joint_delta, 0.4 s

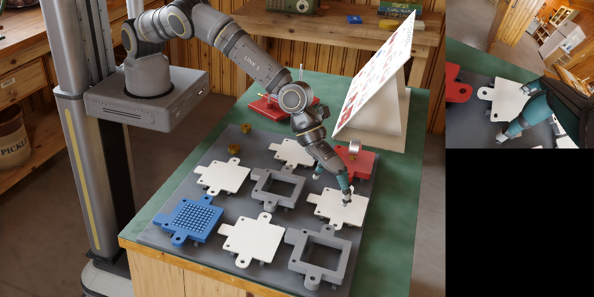R joints 32 57 18 64 -37 26 39, 648 -228 50, 6 9 -99, 81 -58 -1, 81, tips 13 -11 103, 17 88 105, 3 89 105. Torso joints 583. Base. Camera 720 -1025 657, -32 77 -55, 93 38 -1

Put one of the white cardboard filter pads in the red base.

R373482341501484571757500t500500500i500501500m500501500 B500500500
